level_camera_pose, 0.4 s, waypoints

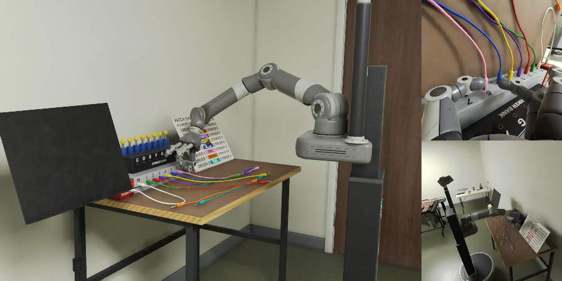R -125 482 2210, -28 82 -50, -40 -57 -72, 25, tips 0 -26 158, 30 117 163, 0 22 160, -30 117 163. Base. Camera 545, 0 16 99, 100 -1 0
R469621803472582450460443428025t500500500i500500500m500500500r500500500 B500500500

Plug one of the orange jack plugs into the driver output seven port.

R471614778490589455482454413024i500507495m500500501r500506495
